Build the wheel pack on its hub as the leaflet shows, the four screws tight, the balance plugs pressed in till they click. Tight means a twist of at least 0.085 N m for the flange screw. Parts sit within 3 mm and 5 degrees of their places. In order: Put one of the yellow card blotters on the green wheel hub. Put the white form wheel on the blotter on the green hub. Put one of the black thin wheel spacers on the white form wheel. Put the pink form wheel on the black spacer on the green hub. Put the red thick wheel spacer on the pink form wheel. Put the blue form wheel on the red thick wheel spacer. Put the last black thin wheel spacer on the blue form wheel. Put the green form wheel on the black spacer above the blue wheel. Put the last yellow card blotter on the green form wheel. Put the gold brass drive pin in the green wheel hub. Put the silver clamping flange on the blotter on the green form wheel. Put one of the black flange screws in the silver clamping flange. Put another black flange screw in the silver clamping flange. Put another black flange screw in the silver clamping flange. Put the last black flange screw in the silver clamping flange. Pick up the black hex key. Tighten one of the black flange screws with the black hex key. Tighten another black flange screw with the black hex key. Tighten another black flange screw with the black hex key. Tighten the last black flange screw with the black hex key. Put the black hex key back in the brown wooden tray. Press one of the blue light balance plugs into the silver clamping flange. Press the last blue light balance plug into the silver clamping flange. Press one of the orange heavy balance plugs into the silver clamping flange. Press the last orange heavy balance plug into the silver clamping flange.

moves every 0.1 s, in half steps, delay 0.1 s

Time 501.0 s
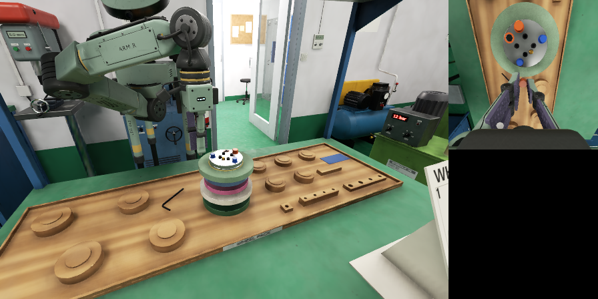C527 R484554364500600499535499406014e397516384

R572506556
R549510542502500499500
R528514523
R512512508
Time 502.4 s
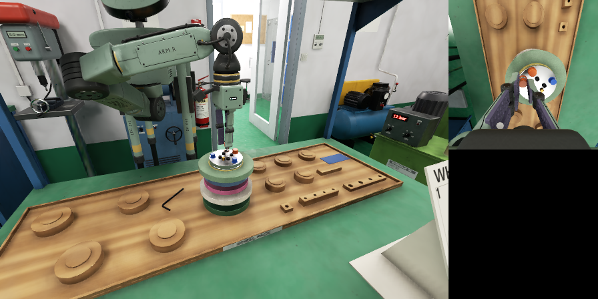C527 R498557375500600500535500406014e411517381

hold
R498502501
R498504501500498500500
R500506500
R500508500
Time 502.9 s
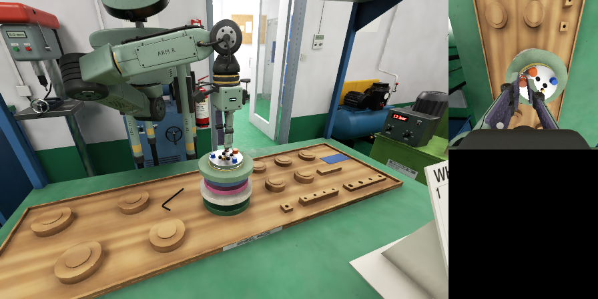C527 R498558376500600500535500406014e410517381

R500510500
R500510500
R500512500
R500514500
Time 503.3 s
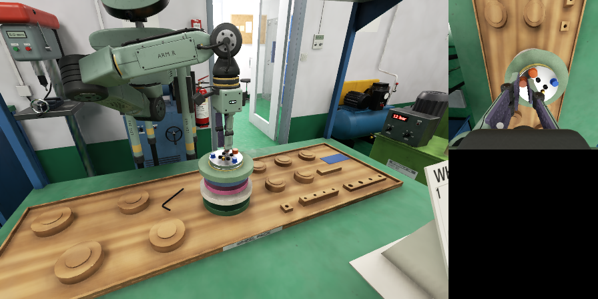C527 R498559375500600500535500407014e410518381

R501510502
hold
hold
R500500500
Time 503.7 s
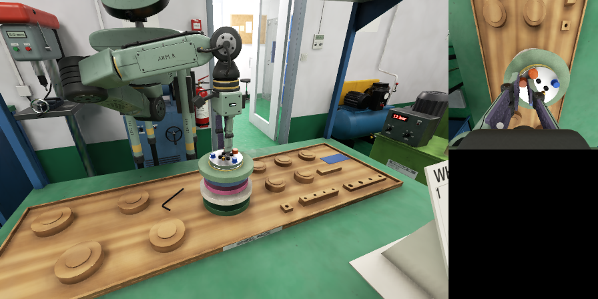C527 R498561375500600500535500407014e410518381

hold
hold
hold
R500500500500500500514
R500500500500500500508
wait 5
